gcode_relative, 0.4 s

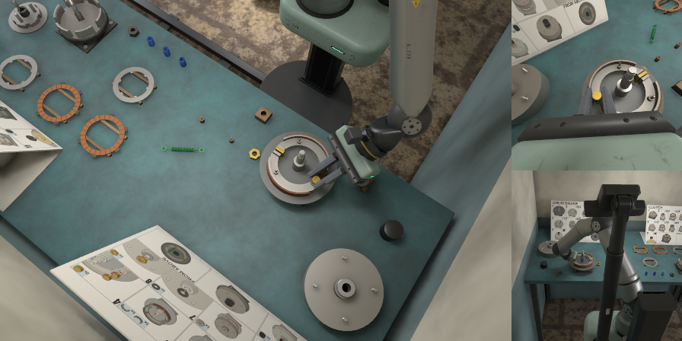R 526 274 82, 64 -37 -67, -51 -86 -1, 17. Camera 811 318 863, -27 -19 -94, -58 81 0

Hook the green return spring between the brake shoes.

G91 G1 X-0.6 Y0.3 Z0.3 A0.0 B0.0 C0.0 S31.7
